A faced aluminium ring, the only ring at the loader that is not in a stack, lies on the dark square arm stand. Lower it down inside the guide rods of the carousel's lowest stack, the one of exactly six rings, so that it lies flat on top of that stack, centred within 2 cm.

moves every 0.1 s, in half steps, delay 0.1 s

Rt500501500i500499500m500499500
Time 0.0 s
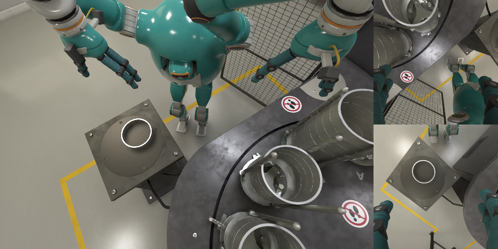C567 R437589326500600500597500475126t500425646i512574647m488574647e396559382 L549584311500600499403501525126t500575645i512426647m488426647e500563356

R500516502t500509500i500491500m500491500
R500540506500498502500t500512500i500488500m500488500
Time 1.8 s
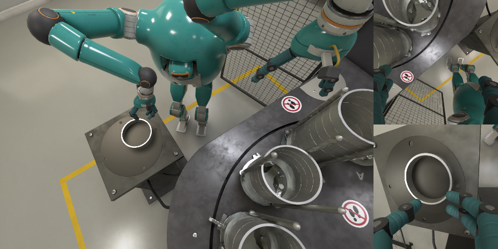C567 R434677338469593482582536545035t500471646i512523647m488523647e391579364 L549584311500600499403501525126t500575645i512426647m488426647e500563356

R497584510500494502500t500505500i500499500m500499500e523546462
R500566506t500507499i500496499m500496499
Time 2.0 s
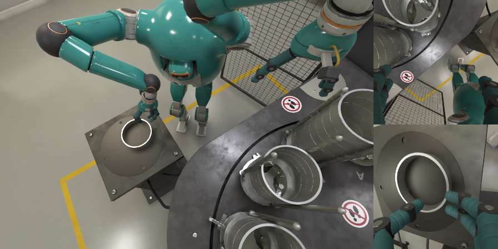C567 R434687339468593481580537548029t500474645i512520646m488520646e394585358 L549584311501600499403501525126t500575645i512426647m488426647e500563356

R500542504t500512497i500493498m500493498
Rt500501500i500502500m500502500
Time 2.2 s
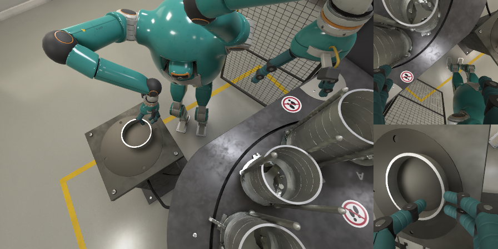C567 R434694340468593481579537548024t500478645i512519646m488519646e396589355 L549584311500600499403501525126t500575645i512426647m488426647e500563355

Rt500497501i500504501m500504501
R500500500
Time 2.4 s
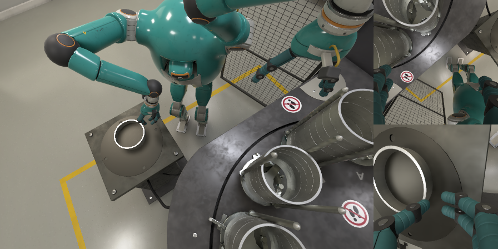C567 R434695340469593481580537548019t500482644i512518645m488518645e396591354 L549584311500600499403501525126t500575645i512426647m488426647e500563355

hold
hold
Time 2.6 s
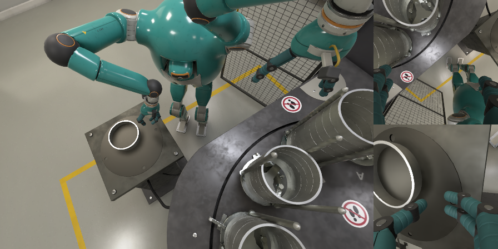C567 R434695340469593481580537548026t500478645i512521646m488521646e396591354 L549584311500600499403501525126t500575645i512426647m488426647e500563355

R480500496
R462502495
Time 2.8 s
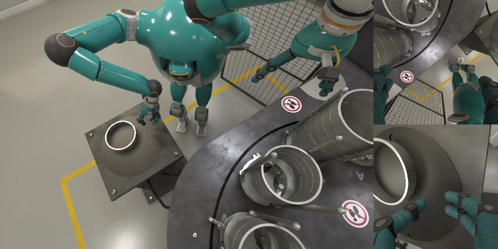C567 R433695340469593481580537548027t500478645i512521647m488521647e396591354 L549584311500600499403501525126t500575645i512426647m488426647e500563355

R446504496
R444506496
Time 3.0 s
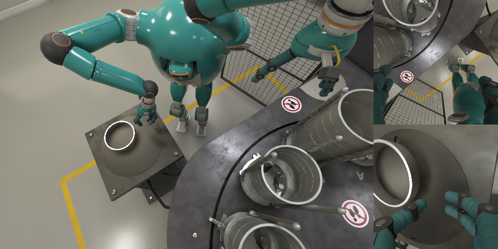C567 R428695339469593481580537548027t500478645i512521647m488521647e392591356 L549584311500600499403501525126t500575645i512426647m488426647e500563355

R452516496e465504517
R466526497
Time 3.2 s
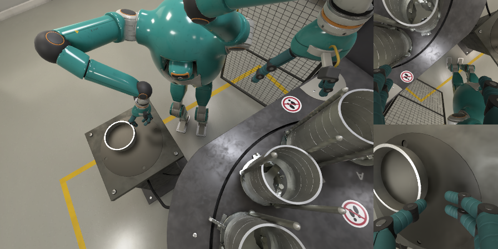C567 R422696339469593481580537548027t500478645i512521647m488521647e387591359 L549584311500600500403501525126t500575645i512426647m488426647e500563355

R482534497
R496540500e493540485
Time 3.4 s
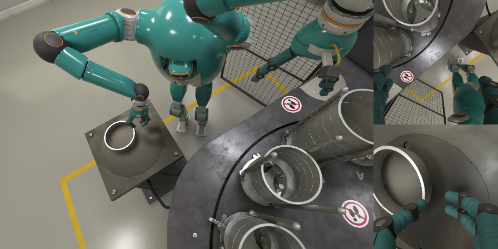C567 R419699338469593481580537548027t500478645i512521647m488521647e385592360 L549584311500600499403501525126t500575645i512426647m488426647e500562356

R502534498e491540487
R500526500e493536491
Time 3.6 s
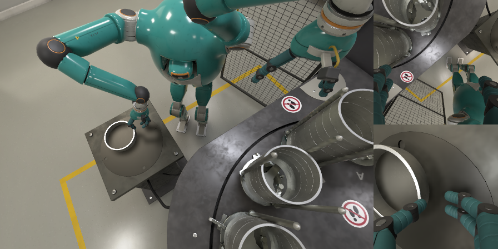C567 R419703338468593481579537548028t500477645i512521647m488521647e384597358 L549584311500600500403501525126t500575645i512426647m488426647e500563355

R498524500t500504500i500495500m500495500e492526495
Rt500504500
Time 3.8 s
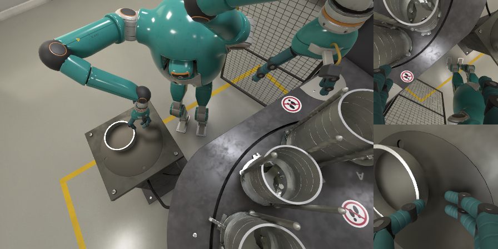C567 R420703339467592479579539547030t500475645i512521647m488521647e384599357 L549584312500600499403501525126t500575645i512426647m488426647e500562356

Rt500504500i500495500m500495500
Ri500495500m500495500
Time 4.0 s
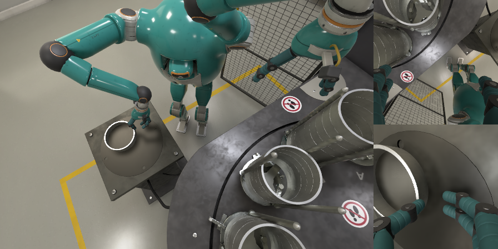C567 R420704338466592479579540547026t500475645i512518647m488518647e384600357 L549584312500600499403501525126t500575645i512426647m488426647e500562356

Rt500503501i500495500m500495500
Rt500498501i500495500m500495500
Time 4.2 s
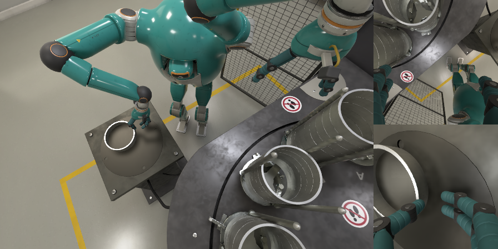C567 R420704339466592479579540547024t500475645i512515647m488515647e384600357 L549584312500600499403501525126t500575645i512426647m488426647e500563355

Ri500495500m500495500
Ri500495500m500495500
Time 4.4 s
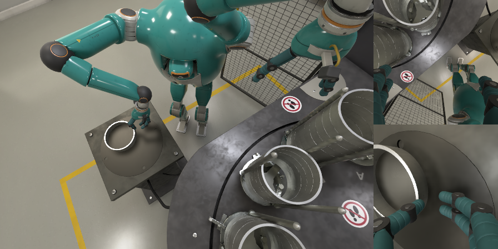C567 R420704339466592479579540547022t500474645i512512647m488512647e384600357 L549584312500600499403501525126t500575645i512426647m488426647e500563355

Rt500498501i500495500m500495500
Rt500498501i500495500m500495500
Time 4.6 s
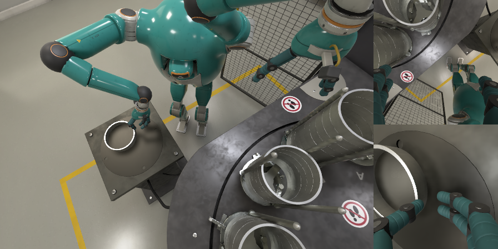C567 R420704339466592479579540547019t500473644i512509647m488509647e384600357 L549584312500600499403500525126t500575645i512426647m488426647e500563355

Rt500500501i500498499m500498499
Rt500509499i500493497m500493497
